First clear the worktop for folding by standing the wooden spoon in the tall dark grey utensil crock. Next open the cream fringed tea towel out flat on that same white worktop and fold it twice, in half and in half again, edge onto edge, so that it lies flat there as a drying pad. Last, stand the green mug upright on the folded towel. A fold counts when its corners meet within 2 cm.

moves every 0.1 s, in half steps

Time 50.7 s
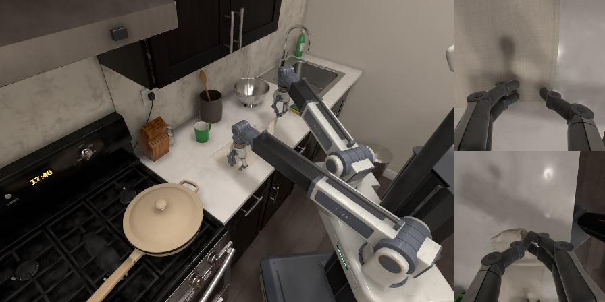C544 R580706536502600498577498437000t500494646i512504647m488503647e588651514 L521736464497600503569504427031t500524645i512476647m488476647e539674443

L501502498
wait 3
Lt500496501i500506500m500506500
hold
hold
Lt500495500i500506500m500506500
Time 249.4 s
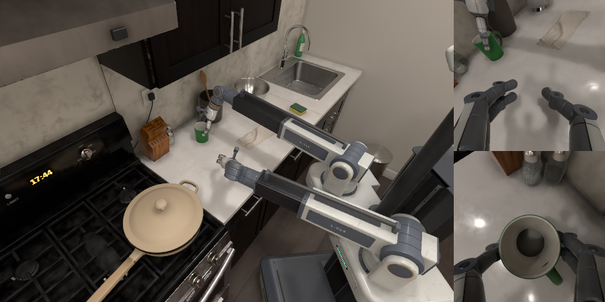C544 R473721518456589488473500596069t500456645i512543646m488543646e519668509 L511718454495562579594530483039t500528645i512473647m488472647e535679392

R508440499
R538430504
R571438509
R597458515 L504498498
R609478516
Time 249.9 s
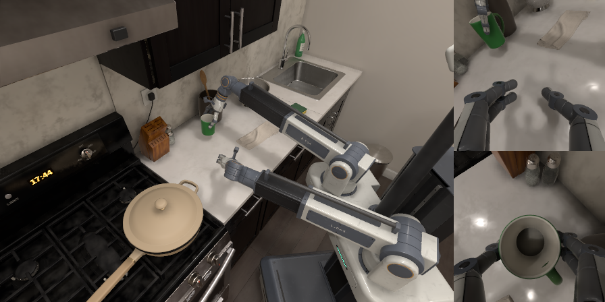C544 R485708520456589488473500596069t500456645i512543646m488543646e530657510 L511718454495562579594530483039t500528645i512473647m488472647e535679392

R615492518
R615492518
R615492518
R613492517
R615492515
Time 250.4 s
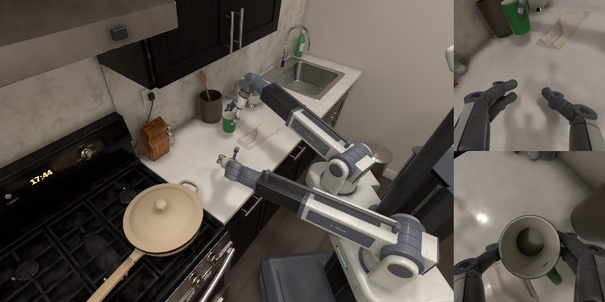C544 R514707525456589488473500596069t500456645i512543646m488543646e556657513 L511718454495562579594530483039t500528645i512473647m488472647e536679392

R613492517
R615492518
R615492518
R615492518
R612496516
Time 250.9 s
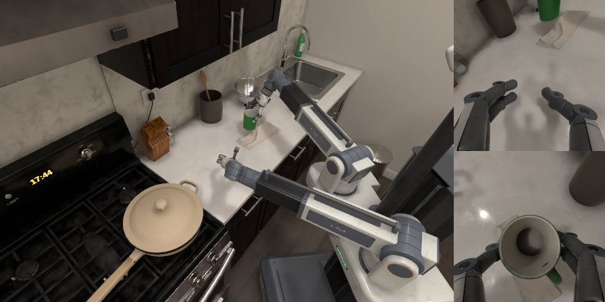C544 R544706531456589488473500596069t500456645i512543646m488543646e582656516 L511718454495562579594530483039t500528645i512473647m488472647e536679392

R605510515
R590528514
R555542507
R522546502
R502530497
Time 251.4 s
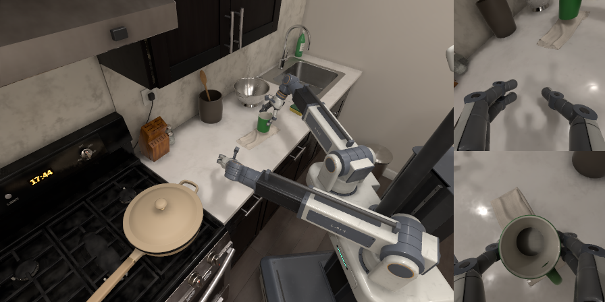C544 R562715534456589488473500596069t500456645i512543646m488543646e596663518 L511718454495562579594530483039t500528645i512473647m488472647e536679392

hold
hold
hold
hold
R501498498
R501502498
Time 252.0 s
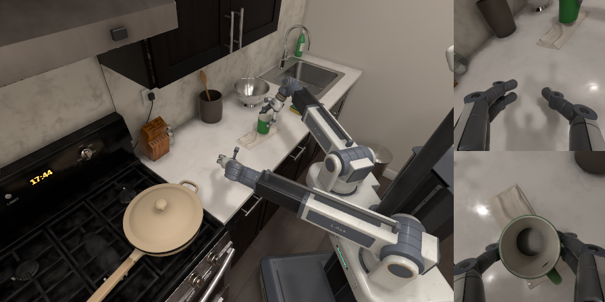C544 R562717534456589488473500596069t500456645i512543646m488543646e596665517 L511718454495562579594530483039t500528645i512473647m488472647e536679392

R501506498
R501508498
R501508498
R502506497
R502506497
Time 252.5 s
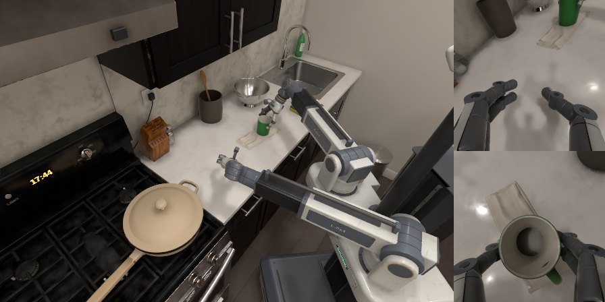C544 R562720534456589488473500596069t500456645i512543646m488543646e596667517 L511718454495562579594530483039t500528645i512473647m488472647e536679392

R501506498
R501508498
R501496498
hold
R501496498
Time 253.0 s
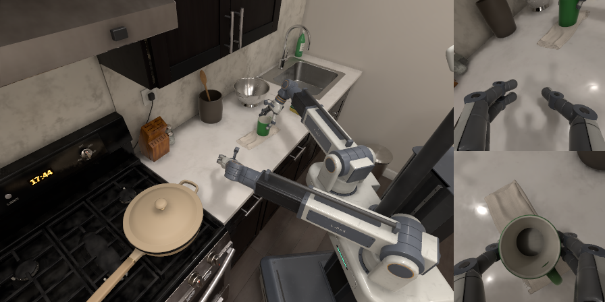C544 R562720534456589488473500596069t500456645i512543646m488543646e596668517 L511718454495562579594530483039t500528645i512473647m488472647e536679392

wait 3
R501498498t500528495i500476497m500477497
Rt500510500i500492500m500492500
Rt500499500i500501500m500501500
Rt500498500i500502500m500502500
Rt500497500i500503500m500503500
Rt500497500i500504500m500504500
Rt500488500i500511500m500511500
Rt500485500i500515500m500514500
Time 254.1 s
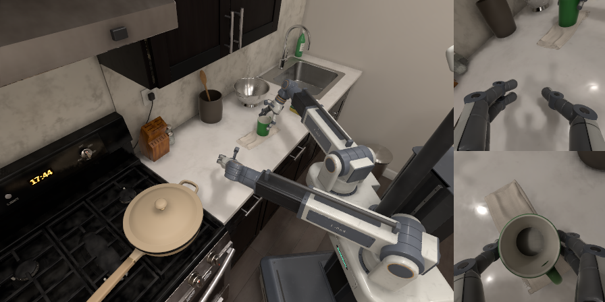C544 R562720534456589488473500596082t500450645i512549647m488549647e596668517 L511718454495562579594530483039t500528645i512473647m488472647e536679392

Ri500512500m500512500
Rt500494500
hold
hold
hold
